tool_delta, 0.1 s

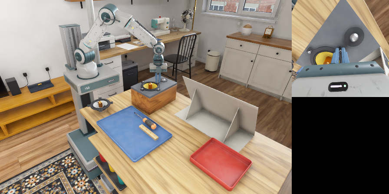R 81 561 1107, 0 100 -1, 100 0 4, 8. Base. Camera 718, 0 53 85, 100 0 0

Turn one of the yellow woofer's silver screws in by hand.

R500499500500500500515 B500500500
